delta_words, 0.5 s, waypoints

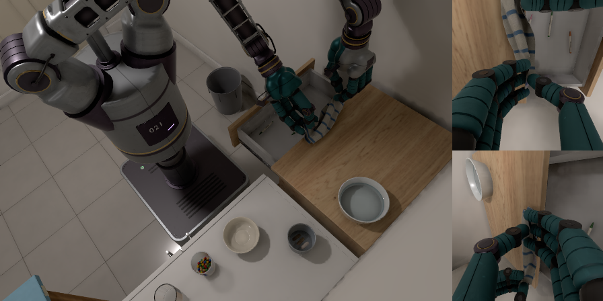R 150 1018 674, 49 69 -53, -46 72 52, 0, tips 0 -11 232, 37 4 232, 0 16 237, -37 1 232. L 293 984 790, 0 100 0, -65 0 76, 0, tips 0 14 230, 37 -6 233, 0 -14 236, -37 -7 232. Camera 1220, -13 86 49, 99 15 0

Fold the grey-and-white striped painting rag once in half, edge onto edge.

R left 10 down 19 away 12t500514494i500499499m500485495r500498499 L right 0t500493497m500508497r500500500
